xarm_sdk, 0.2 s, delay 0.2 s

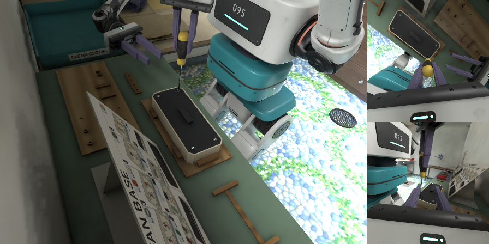R 352 -123 145, -25 97 -7, 97 25 0, 44. L 299 -40 212, 0 0 -100, 67 -75 0, 29. Base. Camera 672 467 583, -42 -52 -74, -83 55 9
right.set_servo_cartesian([352.3, -123.3, 144.6, -179.4, -86.0, 104.0])
right.set_gripper_position(294)
left.set_servo_cartesian([299.2, -39.8, 212.5, -179.9, 0.0, 41.7])
left.set_gripper_position(191)
base.move(0.0, 0.0, 0.0)

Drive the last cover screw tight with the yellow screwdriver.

right.set_servo_cartesian([352.6, -123.3, 144.5, -179.8, -86.0, 104.3])
right.set_gripper_position(291)
left.set_servo_cartesian([299.2, -39.8, 210.5, -179.9, 0.0, 34.2])
left.set_gripper_position(2)
base.move(0.0, 0.1, 0.0)
